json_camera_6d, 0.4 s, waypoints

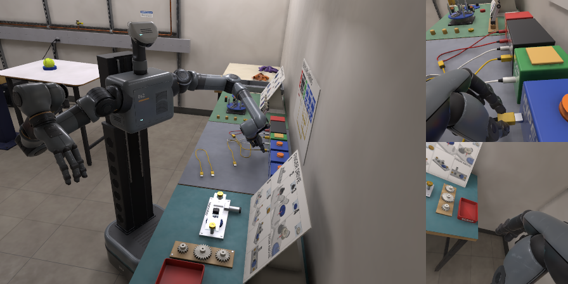R -419 75 842, -4 89 46, 78 32 -54, 96, tips 17 -13 122, 29 106 123, 6 107 125, -18 107 121. L 263 38 1552, 47 79 39, 12 39 -91, 2, tips 18 -34 123, 25 -59 124, 6 -45 63, -14 -43 56. Base. Camera 789, 4 -89 -46
{"right": {"position": [-0.419, 0.075, 0.842], "rotation": [0.628, -0.337, 0.701, 0.777, 0.320, -0.542], "gripper": 0.096, "thumb": [0.017, -0.013, 0.122], "index": [0.029, 0.106, 0.123], "middle": [0.006, 0.107, 0.125], "ring": [-0.018, 0.107, 0.121]}, "left": {"position": [0.263, 0.038, 1.552], "rotation": [0.874, -0.478, -0.092, 0.115, 0.387, -0.915], "gripper": 0.002, "thumb": [0.018, -0.034, 0.123], "index": [0.025, -0.059, 0.124], "middle": [0.006, -0.045, 0.063], "ring": [-0.014, -0.043, 0.056]}, "base": [0.000, 0.000, 0.000]}

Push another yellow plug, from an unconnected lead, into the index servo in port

{"right": {"position": [-0.419, 0.075, 0.842], "rotation": [0.628, -0.337, 0.701, 0.777, 0.320, -0.542], "gripper": 0.096, "thumb": [0.017, -0.013, 0.122], "index": [0.029, 0.106, 0.124], "middle": [0.006, 0.107, 0.125], "ring": [-0.018, 0.107, 0.121]}, "left": {"position": [0.270, 0.038, 1.552], "rotation": [0.872, -0.480, -0.091, 0.118, 0.387, -0.915], "gripper": 0.000, "thumb": [0.021, -0.048, 0.119], "index": [0.024, -0.046, 0.119], "middle": [0.006, -0.045, 0.064], "ring": [-0.014, -0.043, 0.056]}, "base": [0.000, 0.000, 0.000]}
